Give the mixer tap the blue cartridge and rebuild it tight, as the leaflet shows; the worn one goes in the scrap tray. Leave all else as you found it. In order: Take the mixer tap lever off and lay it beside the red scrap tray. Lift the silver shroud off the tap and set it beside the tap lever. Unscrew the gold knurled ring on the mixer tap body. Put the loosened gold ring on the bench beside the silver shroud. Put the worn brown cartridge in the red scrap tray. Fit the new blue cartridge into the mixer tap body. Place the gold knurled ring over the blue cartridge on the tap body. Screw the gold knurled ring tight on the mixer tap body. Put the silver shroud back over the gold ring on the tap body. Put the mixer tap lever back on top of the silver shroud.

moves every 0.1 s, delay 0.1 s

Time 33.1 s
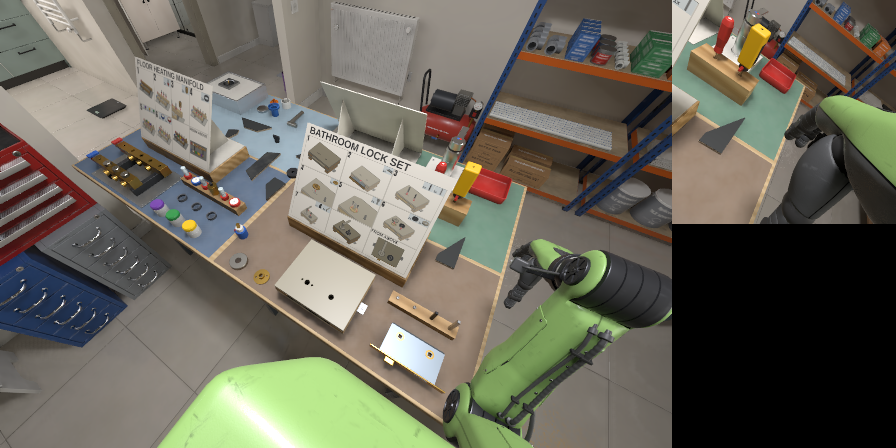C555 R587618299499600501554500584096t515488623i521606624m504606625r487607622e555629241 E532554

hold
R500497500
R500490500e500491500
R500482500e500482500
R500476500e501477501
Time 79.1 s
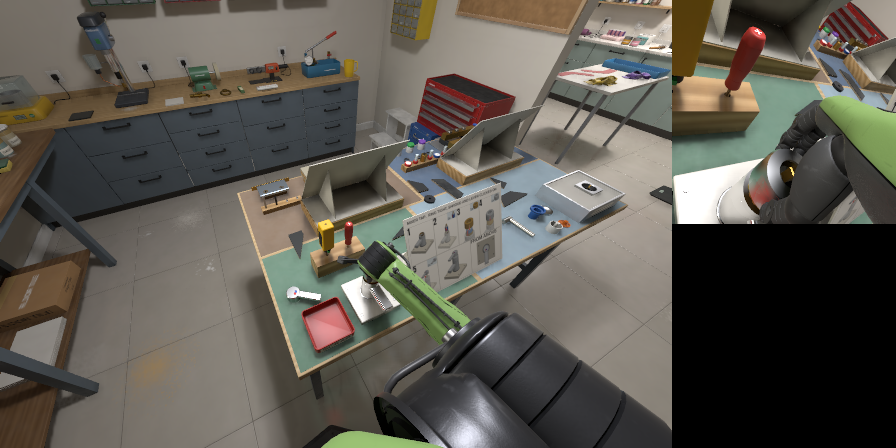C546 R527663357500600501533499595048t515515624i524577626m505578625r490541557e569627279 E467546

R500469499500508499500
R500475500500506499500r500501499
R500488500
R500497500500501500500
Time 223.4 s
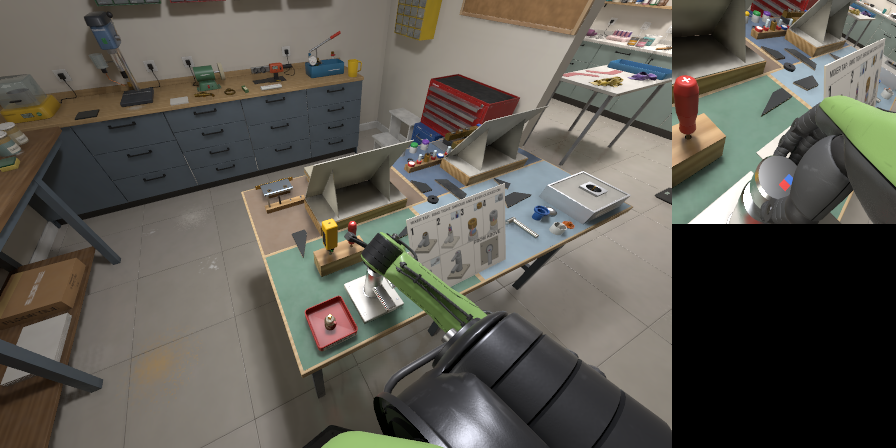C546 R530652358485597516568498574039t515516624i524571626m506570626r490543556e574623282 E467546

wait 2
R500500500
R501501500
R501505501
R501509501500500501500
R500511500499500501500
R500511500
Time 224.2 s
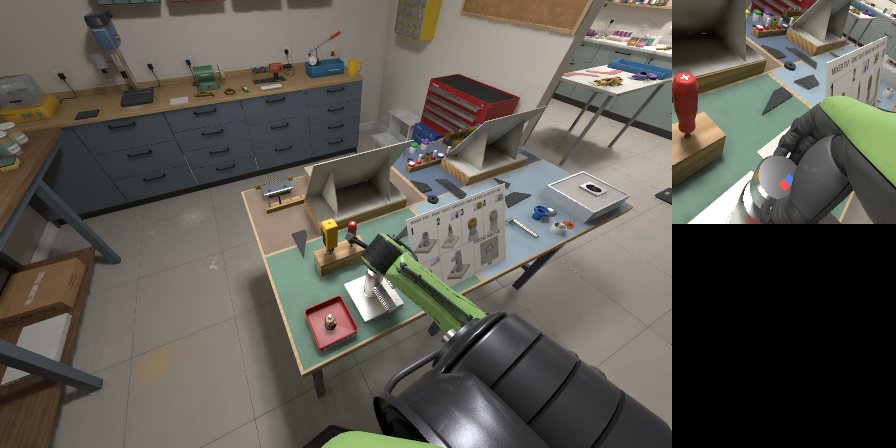C546 R531654358484597516568499574039t515516624i524571626m506570626r490543556e574623281 E467546

R500511500499499501500
R500510500
R501506500t505542485
hold
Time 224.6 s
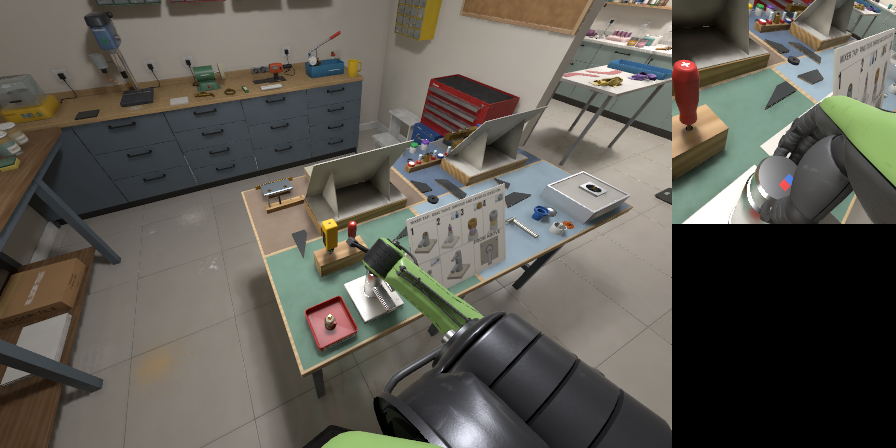C546 R531658358483597515567500574039t515516625i524571626m506570625r490543556e574623280 E467546

hold
R500502500
R500499500
R500499500
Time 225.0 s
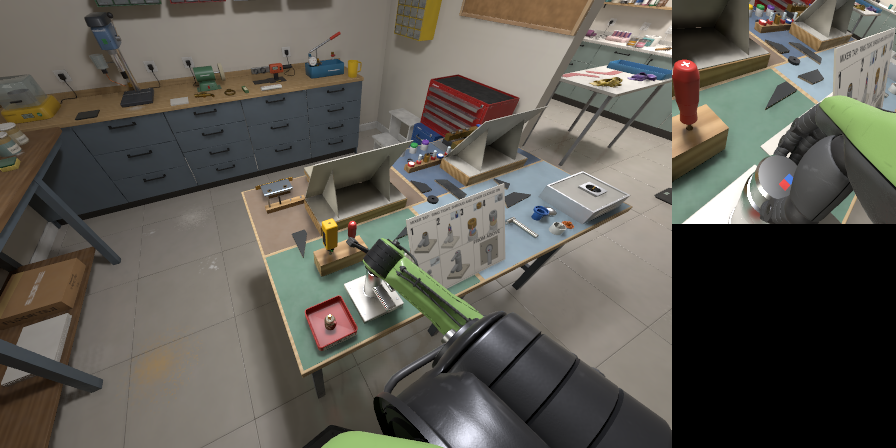C546 R531658358483597515567500574039t516516624i524571626m506570625r490543556e574623280 E467546

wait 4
R500499500
hold
hold
hold
R501501500t503532492i498483496m499484494
Rt501511499i499494499m500494498
Rt500499500i500501500m500501500
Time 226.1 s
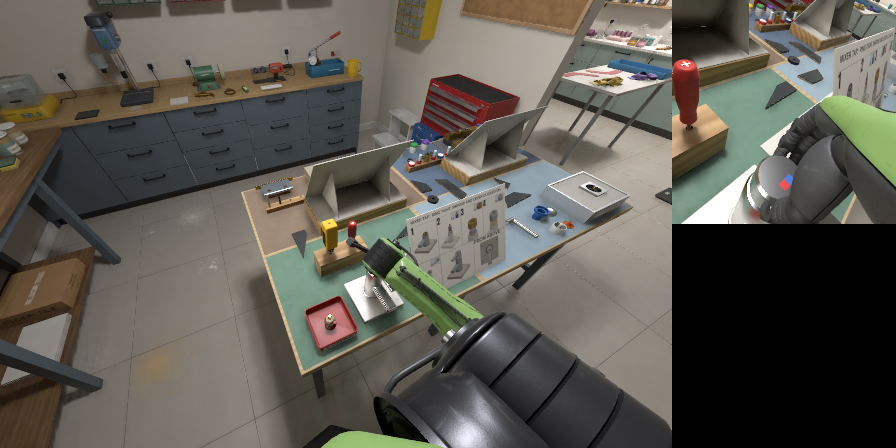C546 R531658358483597515567500574039t515516624i524571626m506570625r490543556e574623280 E467546

Rt500498500i500502500m500502500
Rt500497500i500503500m500503500
Rt500497500i500504500m500504500
R500500500500500500500t500492500i500511500m500512500r500498504
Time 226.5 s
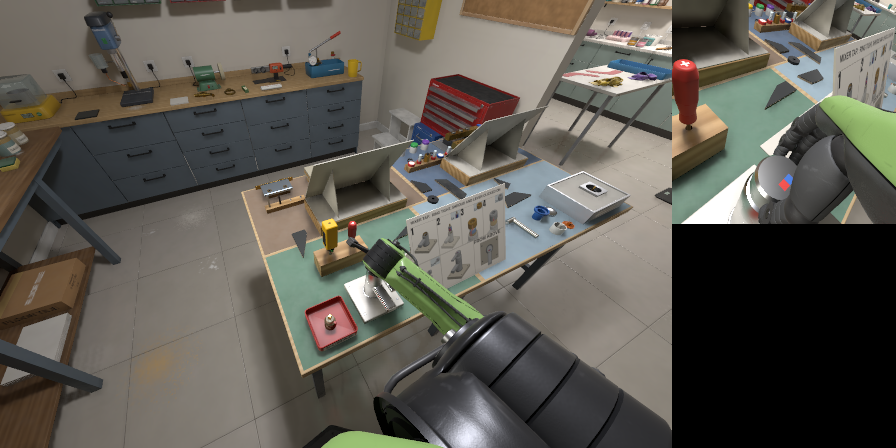C546 R531658358483597515567500574045t515513625i524574626m506572626r490543556e574623280 E467546

Rt500489500i500516500m500517500r500499505
Rt500492500r500500506
Rr500499506
R500498500500501500500t499500500r500499505
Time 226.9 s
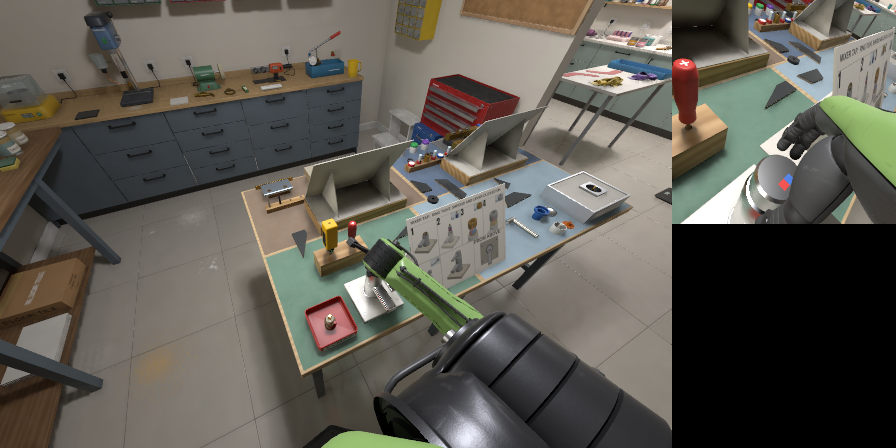C546 R531658358483597515567500574071t515503625i524589626m506588626r490542560e574623280 E467546

R500488500500504500500t500501500
R500478500501507500500t500495500i500505500m500506500
R499473495502502498500t500491500i500509500m500509500r500499501
R498473487502495497500t500492500
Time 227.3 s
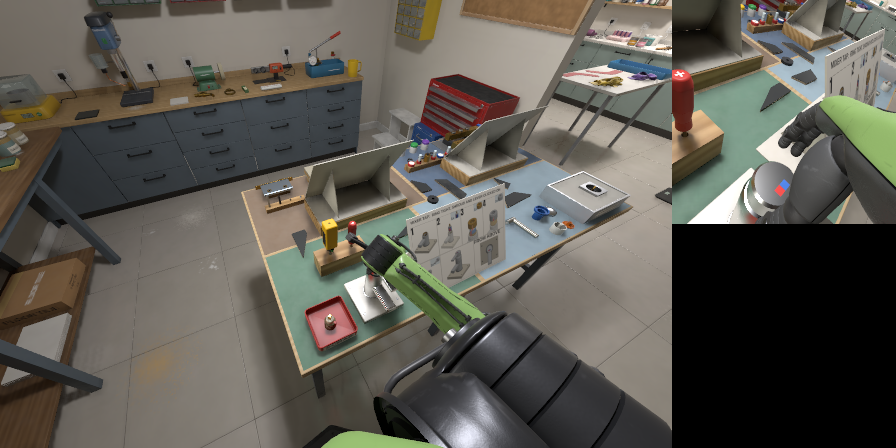C546 R531654358484597517571500570075t515502625i524592626m506592626r490541565e573623282 E467546

R496472477503493497500
R495471470502495499500
R495474471502496499500
R495480476501497500500
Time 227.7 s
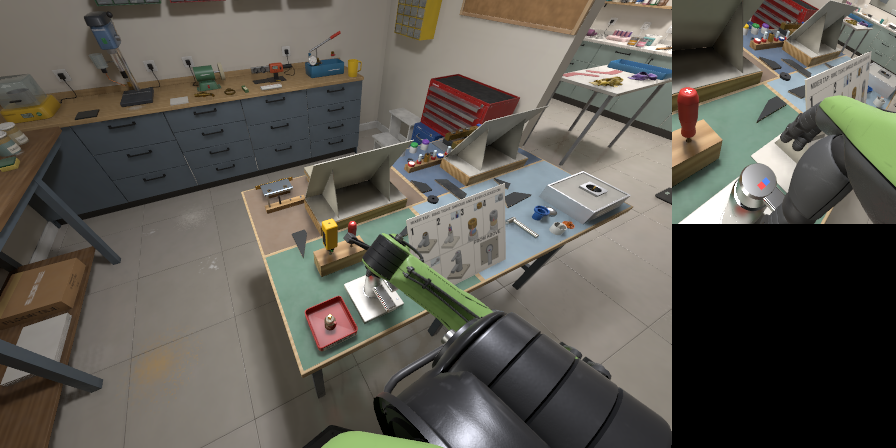C546 R530642350486597519566495575090t515494625i524600626m506599626r490540566e578620282 E467546

R496489487500498500500
R498497495
hold
R500500500
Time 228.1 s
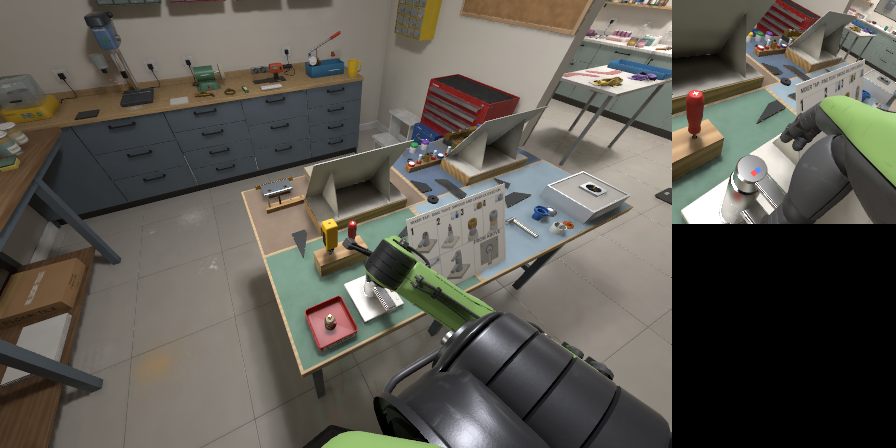C546 R528636343485597520563494577090t515494625i524600626m506599626r490540566e579619281 E467546

hold
hold
hold
hold
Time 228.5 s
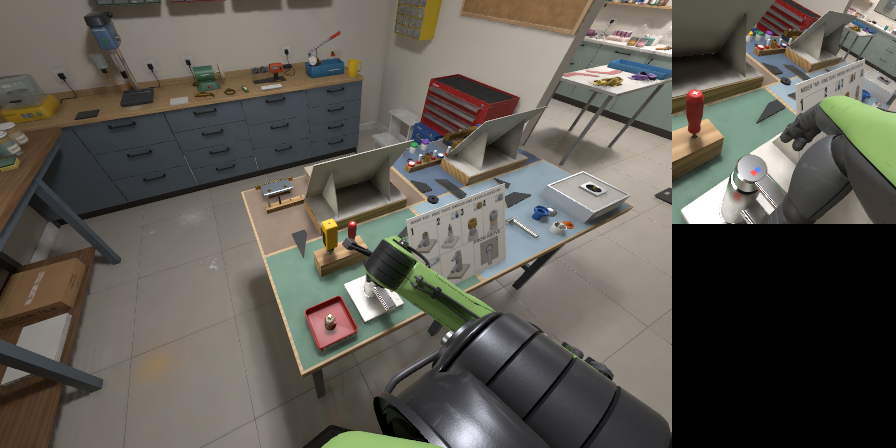C546 R528636343485597520563494577090t515494625i524600626m506599626r490540566e579619281 E467546

hold
hold
hold
hold
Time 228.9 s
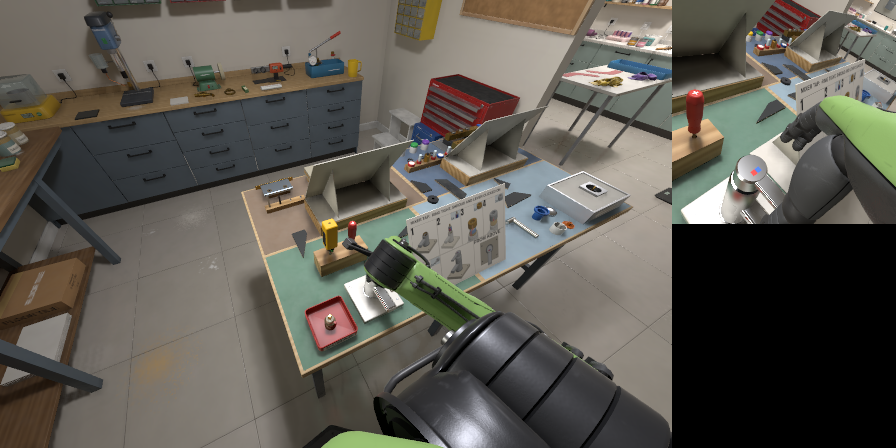C546 R528636343485597520563494577090t515494625i524600626m506599626r490540566e579619281 E467546

done
